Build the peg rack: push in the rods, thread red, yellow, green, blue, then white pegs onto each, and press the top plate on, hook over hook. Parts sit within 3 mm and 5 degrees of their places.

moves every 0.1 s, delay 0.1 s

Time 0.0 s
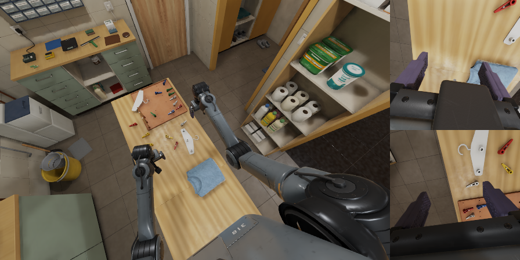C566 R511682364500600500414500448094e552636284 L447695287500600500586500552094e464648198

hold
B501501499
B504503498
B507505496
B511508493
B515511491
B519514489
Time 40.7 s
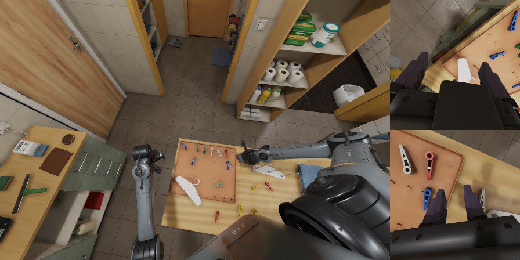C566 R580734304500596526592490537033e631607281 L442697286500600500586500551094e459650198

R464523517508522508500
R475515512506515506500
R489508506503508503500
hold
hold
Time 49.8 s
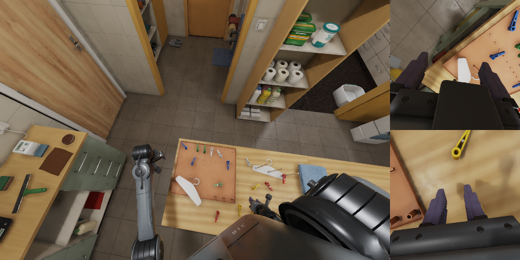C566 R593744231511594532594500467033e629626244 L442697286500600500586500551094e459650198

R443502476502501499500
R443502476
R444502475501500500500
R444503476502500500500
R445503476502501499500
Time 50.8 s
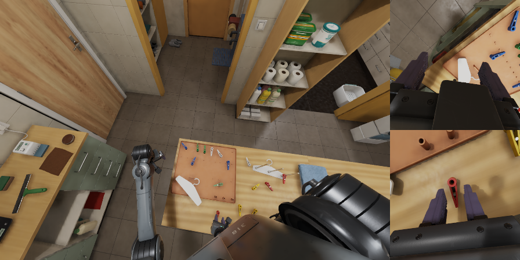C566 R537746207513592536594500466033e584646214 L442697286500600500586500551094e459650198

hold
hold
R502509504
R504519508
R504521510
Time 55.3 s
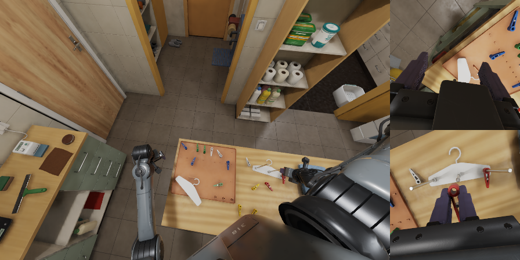C566 R637710274509596526595500469018e642572283 L442697286500600500586500551094e459650198

hold
hold
R505501505500501500500
R510503509501502500500
R508504507501502500500
R502505502
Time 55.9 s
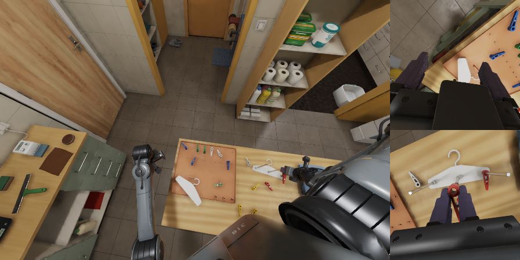C566 R639711276509596527595500468018e642572283 L442697286500600500586500551094e459650198

R500507500
R500511500
R500521500
R500532500
R500541500
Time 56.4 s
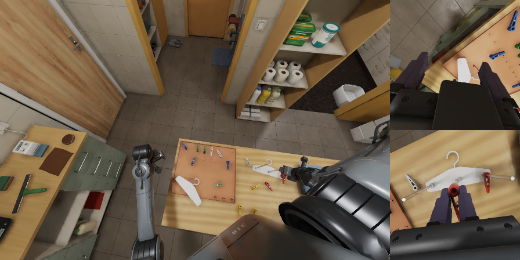C566 R640717277509596527594500467018e643578280 L442697286500600500586500551094e459650198

R500546500
R500548500
R499548500
R499542500
R500532499
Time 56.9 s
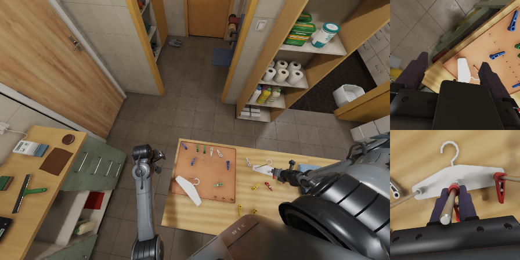C566 R640743277509596527595500467018e641601269 L442697286500600500586500551094e459650198

R501517500
R500505500
hold
hold
hold
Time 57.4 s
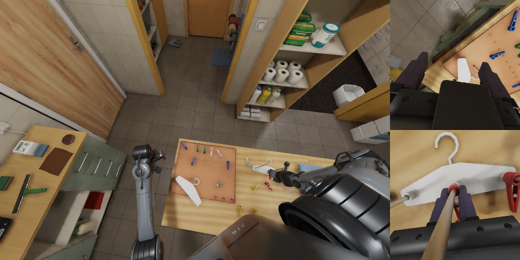C566 R640752277510596527594500467018e638609266 L442697286500600500586500551094e459650198

hold
hold
hold
R500500500500500500515
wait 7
R499490496
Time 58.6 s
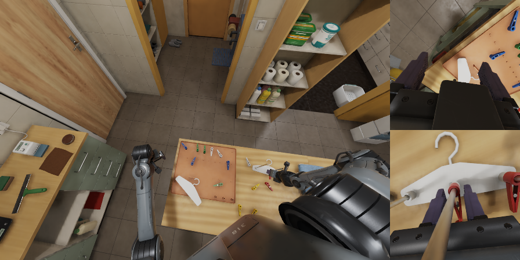C566 R640752277509596527594500467033e638609266 L442697286500600500586500551094e459650198

R497480490500499500500
R495479477500494501500
R491484467500487502500
R493493468500478501500
R497501477502471501500
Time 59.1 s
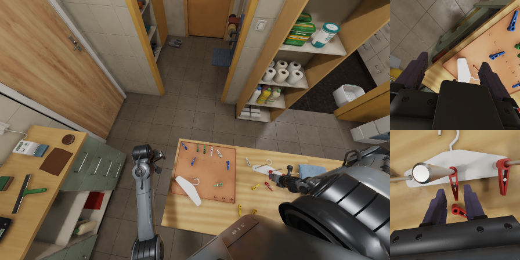C566 R637743267506596527597501477033e641603266 L442697286500600500586500551094e459650198

R498506481503469502500
R499506480504469502500
R499505481505469501500
R499505482506472501500
R499504487505478501500
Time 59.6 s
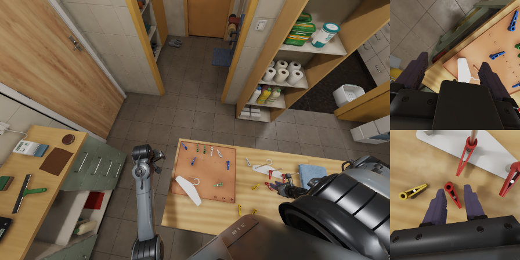C566 R636745257488595531596503528033e640609259 L442697286500600500586500551094e459650198

R499502491504485500500
R500501497502493500500
hold
hold
R499500500
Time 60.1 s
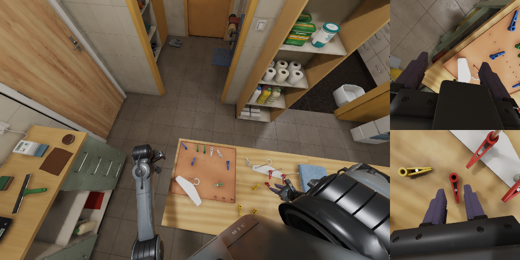C566 R636747252478592532583500556033e638613255 L442697286500600500586500551094e459650198

R499502500
R497509505500501500500
R493517509
R493520509500501500500
R495519507
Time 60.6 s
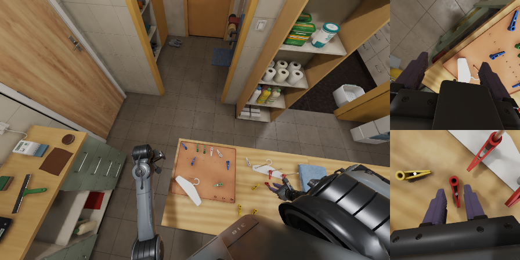C566 R634750254478592532584500555033e636616254 L442697286500600500586500551094e459650198

R497515506
R497512505
hold
R500502500
hold
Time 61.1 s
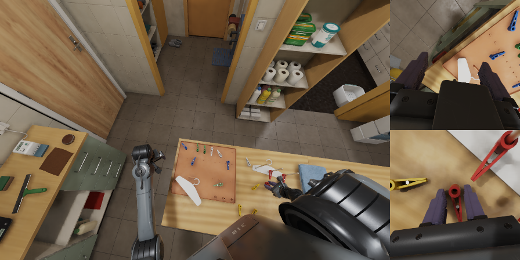C566 R632758257479592532584500554033e632622251 L442697286500600500586500551094e459650198

hold
R500500500500500500476
hold
hold
hold
hold
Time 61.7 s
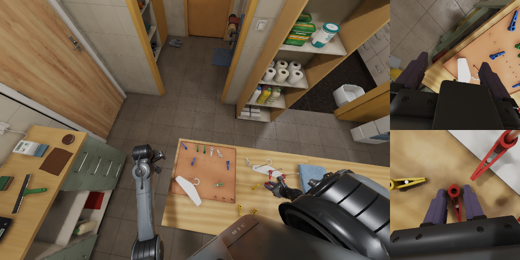C566 R632758257479592532584500554031e632622251 L442697286500600500586500551094e459650198

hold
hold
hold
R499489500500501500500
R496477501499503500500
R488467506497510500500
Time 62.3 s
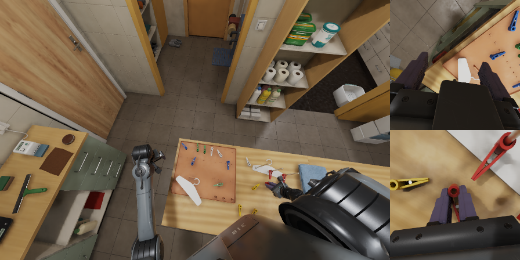C566 R632755256479592532585500553018e633621252 L442697286500600500586500551094e459650198

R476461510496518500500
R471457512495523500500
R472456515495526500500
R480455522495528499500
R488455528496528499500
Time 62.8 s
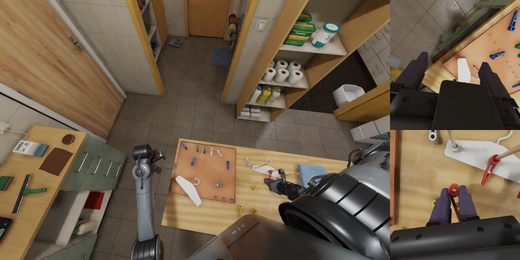C566 R619732263493595530599502516019e642600268 L442697286500600500586500551094e459650198

R497457533498527499500
R502461532499525499500
R503470526499519499500
R502481518500512499500
R501491509500506500500
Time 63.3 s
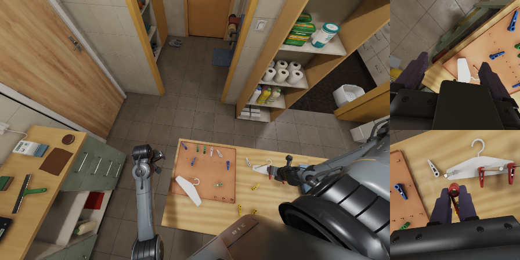C566 R618713277506596527597500475018e642577282 L442697286500600500586500551094e459650197

R501497503500502500500
hold
hold
R500487500
R497479498499497500500
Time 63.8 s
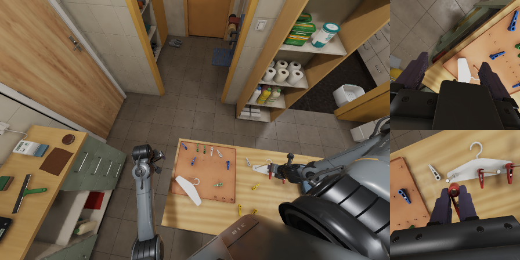C566 R619710280508596527595500470018e642574283 L442697286500600500586500551094e459650198

R489505495497485500500
R479539489496472500500
R474556486496467500500
R475558487497467500500
R475558487497467500500
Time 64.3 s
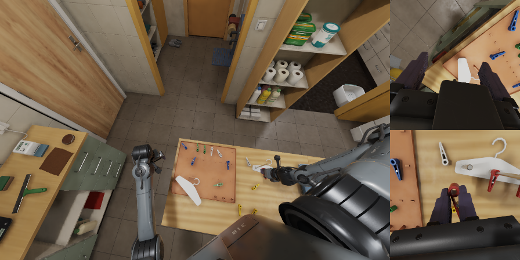C566 R610723275498597522599499511018e642584279 L442697286500600500586500551094e459650198

R476555487498468501500e486551486
R481543490499475501500e485539491
R487531495500483501500
R495527496500491500500
R499526498
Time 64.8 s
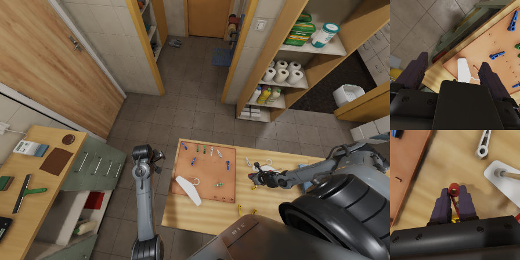C566 R600748270488598517584501555018e636608272 L442697286500600500586500551094e459650198

R500521500
R500514501
R500508500
R501505500
hold
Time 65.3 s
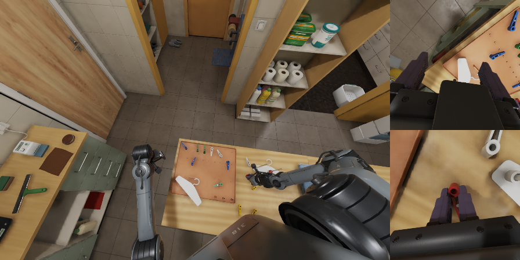C566 R599757270488598517583501555018e631617268 L442697286500600500586500551094e459650198

hold
hold
R500500500500500500514
R500500500500500500509
hold
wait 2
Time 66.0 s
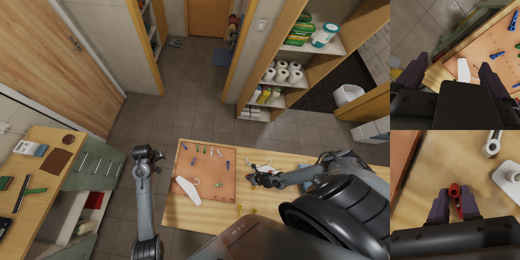C566 R599757270488598517583501555031e631617268 L442697286500600500586500551094e459650198

hold
hold
hold
R501491498500500500506
R502481496500499501500
R506477494504498503500
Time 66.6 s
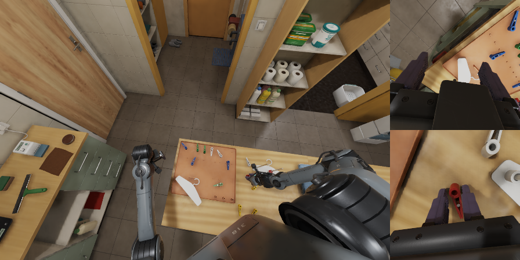C566 R599756270488598517583501555027e632616268 L442697286500600500586500551094e459650198

R507478492509497506500
R506486491511497507500
R504494494510497506500
hold
R500500500502500501500
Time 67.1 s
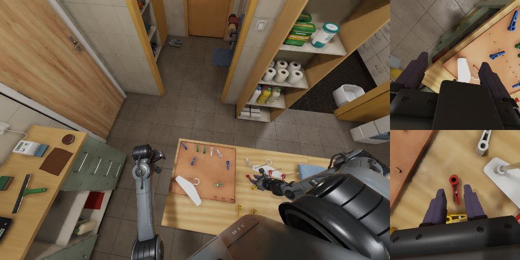C566 R602747266478593529580500559033e636611265 L442697286500600500586500551094e459650198

hold
hold
R497510502
R495519505
R494521506
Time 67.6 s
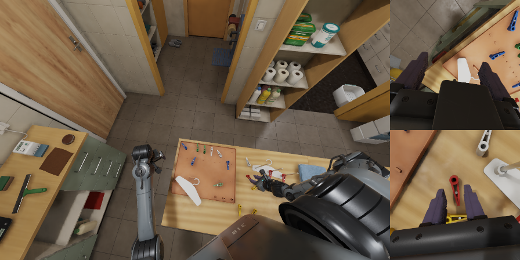C566 R603747266477592531580500560033e636613264 L442697286500600500586500551094e459650198

R496518506
R497515505
R497511504
R498506502
hold
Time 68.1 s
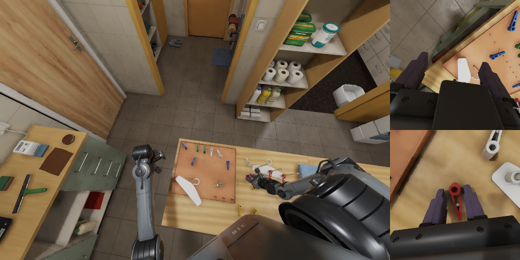C566 R600757269477592531580500560033e631621261 L442697286500600500586500551094e459650198

hold
R500500500500501500476
hold
hold
hold
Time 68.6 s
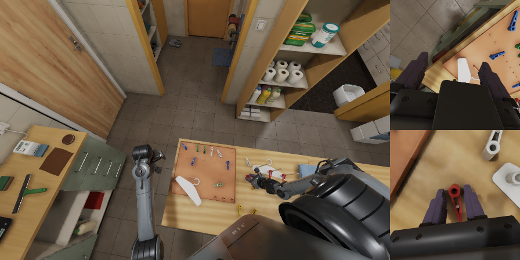C566 R600758270477592531581500559033e630621261 L442697286500600500586500551094e459650198

hold
hold
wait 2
R502487499499501500500
R506472499498504500500
R520459499496516500500
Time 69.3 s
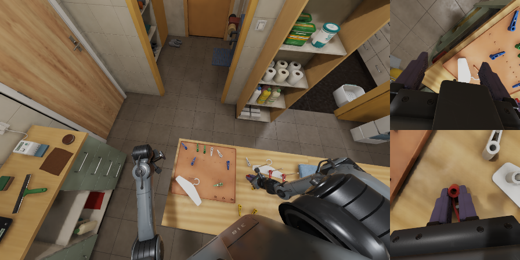C566 R599756269477592531581500558018e632619262 L442697286500600500586500551094e459650198

R530451498494527500500
R531447502494533499500
R525445510495536499500
R514446520496536498500
R506449528498533498500
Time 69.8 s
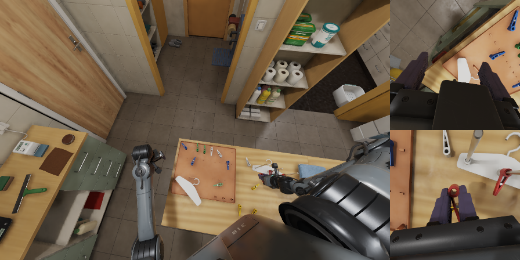C566 R613729270494596529599503512018e642594272 L442697286500600500586500551094e459650198

R500460526499527499500
R499473518500519499500
R500487509500510499500
R500496504
hold
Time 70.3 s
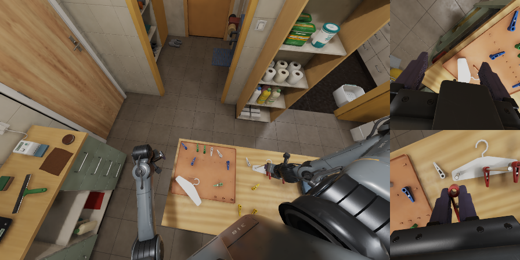C566 R614711280508596526595500470018e642575283 L442697286500600500586500551094e459650198

hold
hold
R505501507501501500500
R510503513501502500500
R507504510500502500500
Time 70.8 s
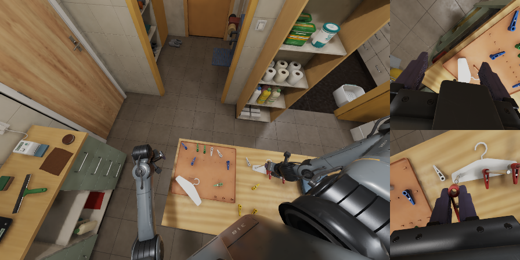C566 R616711283509596527595500468018e641575283 L442697286500600500586500551094e459650198

R502505503
R500507500
R500511500
R500521500
R500532500
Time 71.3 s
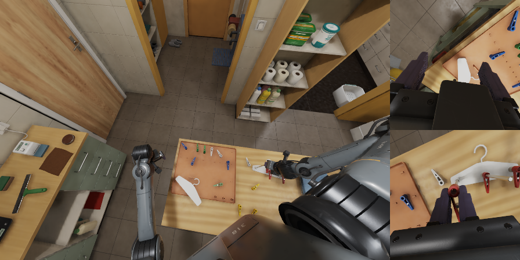C566 R617716285509596527595500467018e642577282 L442697286500600500586500551094e459650198

R499541500
R499546500
R500548499
R500548499
R500542500
